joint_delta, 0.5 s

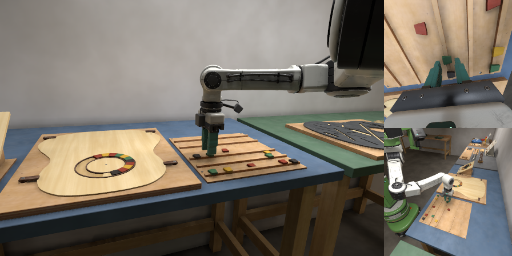R joints 58 79 -99 117 76 -88 -26, 805 -58 26, 0 0 -100, -100 8 0, 34. Torso joints 424. Base. Camera 167 315 295, 87 -42 -27, -43 -90 4

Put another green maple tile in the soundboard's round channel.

R499491490493488506493479 B500500500
